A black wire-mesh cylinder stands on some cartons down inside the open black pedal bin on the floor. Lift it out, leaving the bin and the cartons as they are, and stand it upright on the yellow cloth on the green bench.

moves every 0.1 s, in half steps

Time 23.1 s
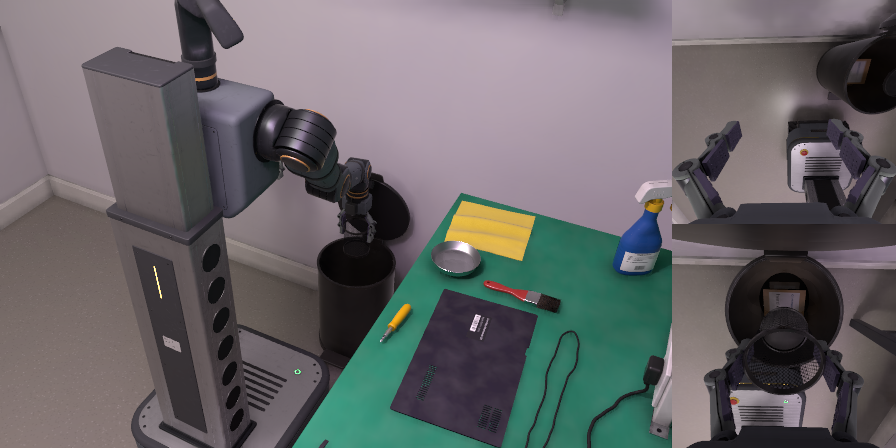C537 R513809645500600500588500453079e493713576 L442776679500600500588500453106e404724608

R501492498
hold
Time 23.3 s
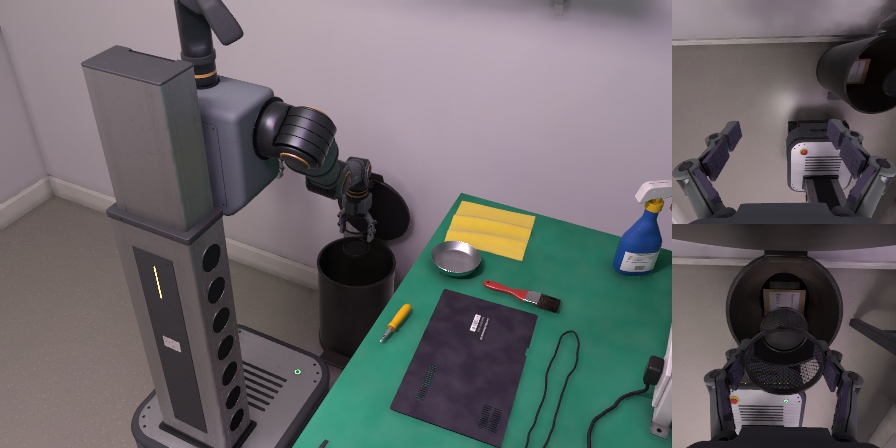C537 R513808645500600500588500453079e493712576 L442776679500600500588500453106e404724608

hold
L498494499
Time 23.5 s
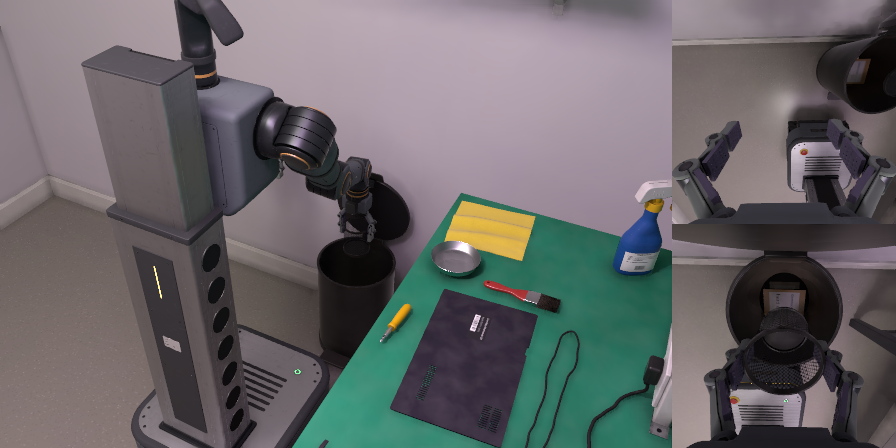C537 R513808645500600500588500453079e493713576 L442776679500600500588500453106e404724608

hold
hold
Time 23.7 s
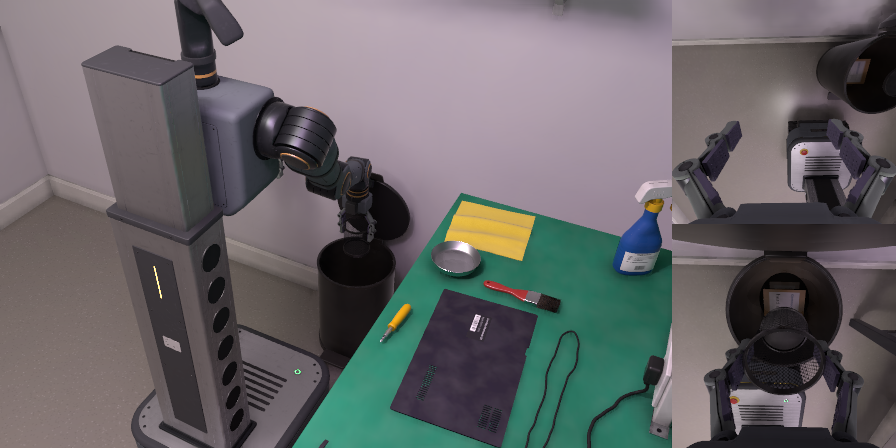C537 R513808645500600500588500453079e493713576 L442776679500600500588500453106e404724608

R499490498e501492504 L501492498
R499482498e501484502 L501484498e501486502
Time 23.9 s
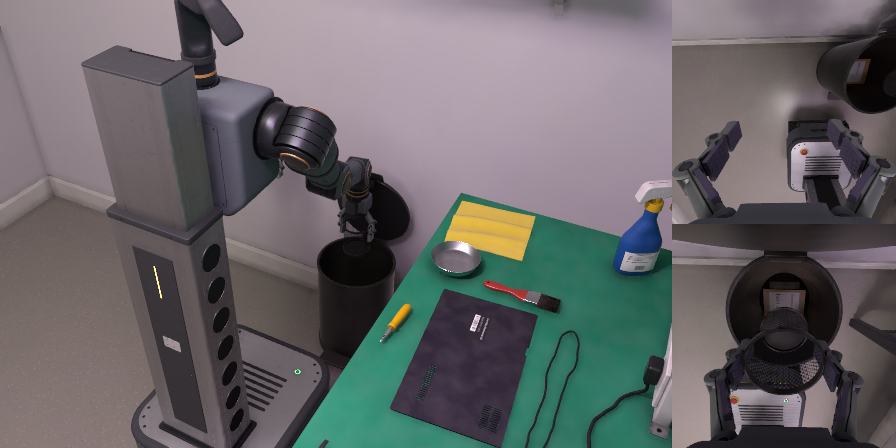C537 R513808645500600500588500453079e493712576 L442776679500600500588500453106e404724608

R499472498e501472504 L501474498e501474502
R501462498e503462505 L499464498e501464502
